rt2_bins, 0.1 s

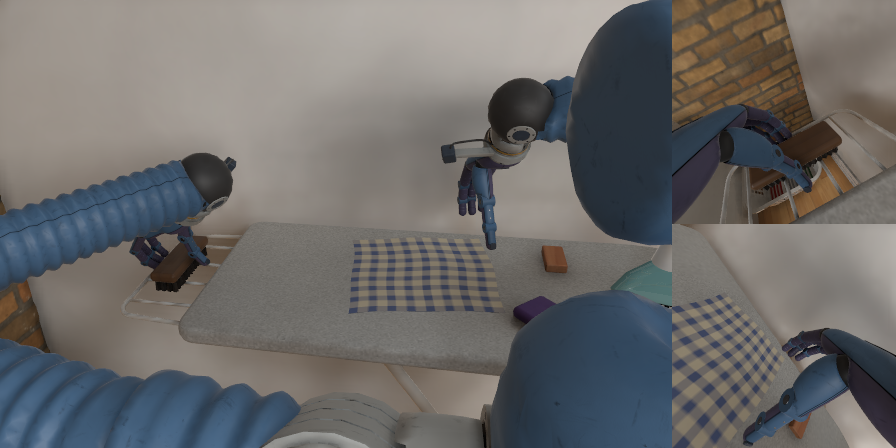R 670 144 970, -3 -1 -100, 96 27 -3, 116, tips 15 -27 139, 23 111 142, 6 111 142, -11 112 137. L 623 659 893, 37 3 -93, 1 -100 -3, 65, tips 15 -1 143, 23 -81 142, 6 -81 142, -11 -82 138. Camera -220 185 1407, 87 20 -44, 20 -98 -3

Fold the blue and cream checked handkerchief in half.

0 128 128 128 128 128 128 0 128 130 129 128 126 128 128 126 128 128 126 128 128 128 133 128 128 128 124 128 126 128 128 130 128 128 130 128 128 130 128
